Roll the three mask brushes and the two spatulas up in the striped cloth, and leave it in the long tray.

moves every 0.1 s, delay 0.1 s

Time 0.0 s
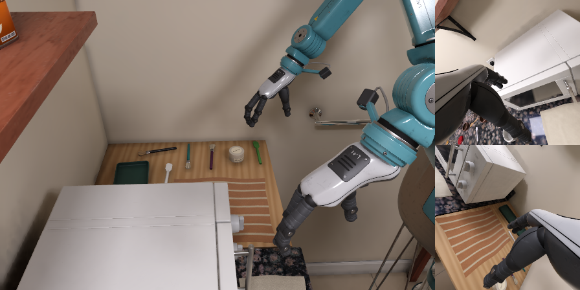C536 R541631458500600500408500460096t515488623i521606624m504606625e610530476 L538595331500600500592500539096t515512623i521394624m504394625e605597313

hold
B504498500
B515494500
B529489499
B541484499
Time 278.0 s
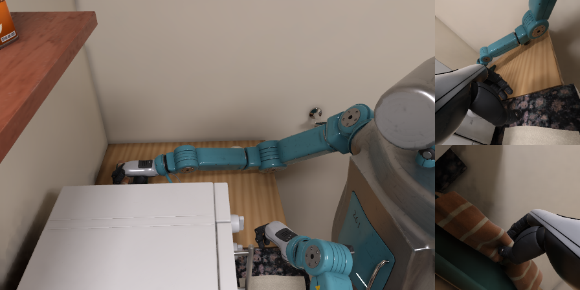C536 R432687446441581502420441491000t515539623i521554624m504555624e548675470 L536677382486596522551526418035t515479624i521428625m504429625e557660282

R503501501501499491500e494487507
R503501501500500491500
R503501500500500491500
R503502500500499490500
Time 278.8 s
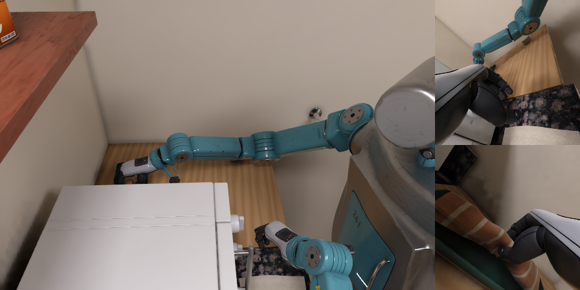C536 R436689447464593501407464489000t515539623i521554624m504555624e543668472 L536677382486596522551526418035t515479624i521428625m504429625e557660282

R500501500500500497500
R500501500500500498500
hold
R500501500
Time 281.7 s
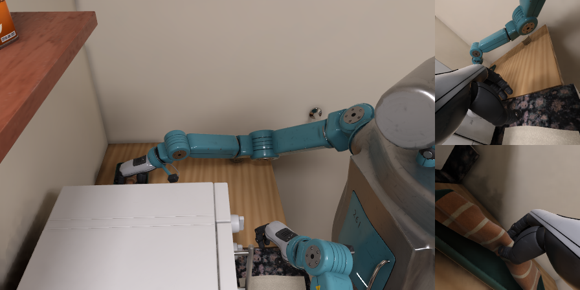C536 R436689446469595501406469489000t515539623i521554624m504555624e541666471 L536677382486596522551526418035t515479624i521428625m504429625e557660282

hold
hold
hold
hold
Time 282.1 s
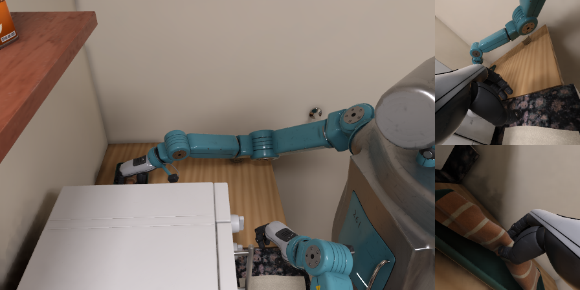C536 R436689446469595501406469489000t515539623i521554624m504555624e541666471 L536677382486596522551526418035t515479624i521428625m504429625e557660282

hold
Rt501504499i500497499m500500501
R500500500500500499500t500494501i500507501m500509502
R499498500500500498500t500479502i501522502m500519502
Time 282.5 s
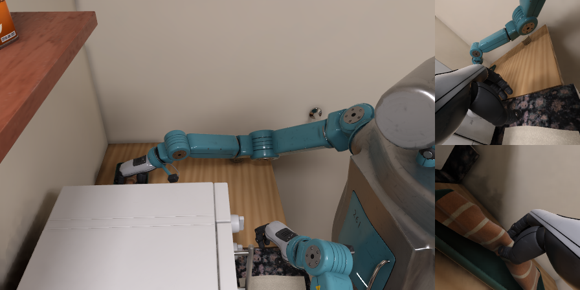C536 R436689446469595501406469489000t515539623i521554624m504555624e541666471 L536677382486596522551526418035t515479624i521428625m504429625e557660282

R499497500500500497500t500471502i500526502m500523501
R499497501500500497500i500523500m500518500
R500497500499499497500i500512499m500513499
R500496500499499497500t500495499
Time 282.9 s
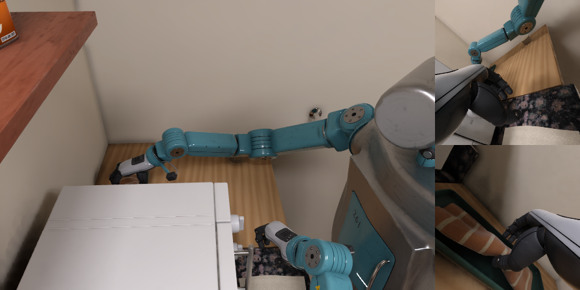C536 R436688447472596501404473489050t515514625i521579626m504578626e540664471 L536677382486596522551526418035t515479624i521428625m504429625e557660282

R500495500500500497500
R500493500500500498500
R501490500500500498500
R501488500499500497500
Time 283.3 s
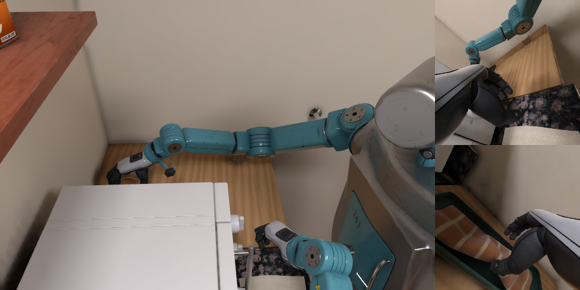C536 R436686446476597500404476489060t515509624i521584625m504585625e538662470 L536677382486596522551526418035t515479624i521428625m504429625e557660282

R501485500499500497500
R501482499499500498500
R502480499498500498500
R504480499499500497500
